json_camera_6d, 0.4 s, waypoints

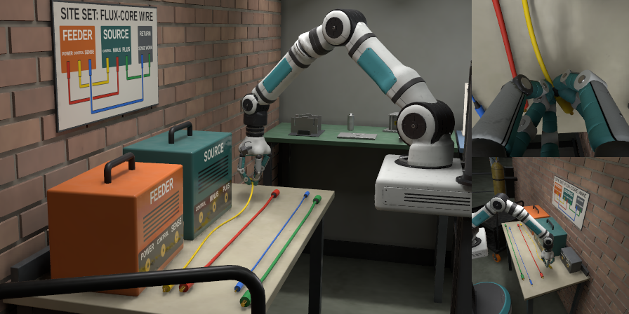R 58 77 2154, -2 98 20, -26 -20 94, 9, tips 0 -9 145, 17 -3 145, 16 7 141, -8 9 152, -2 0 148. Base. Camera 1359, 1 -98 -20
{"arm": {"position": [0.058, 0.077, 2.154], "rotation": [-0.966, 0.036, -0.258, -0.260, -0.202, 0.944], "gripper": 0.009, "thumb": [0.000, -0.009, 0.145], "index": [0.017, -0.003, 0.145], "middle": [0.016, 0.007, 0.141], "ring": [-0.008, 0.009, 0.152], "little": [-0.002, 0.000, 0.148]}, "base": [0.000, 0.000, 0.000]}

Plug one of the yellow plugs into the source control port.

{"arm": {"position": [0.073, 0.064, 2.076], "rotation": [-0.750, 0.107, -0.653, -0.660, -0.181, 0.729], "gripper": 0.024, "thumb": [0.000, 0.014, 0.128], "index": [-0.015, 0.005, 0.120], "middle": [-0.005, -0.006, 0.125], "ring": [0.022, -0.030, 0.114], "little": [0.036, 0.012, 0.115]}, "base": [0.000, 0.000, 0.000]}
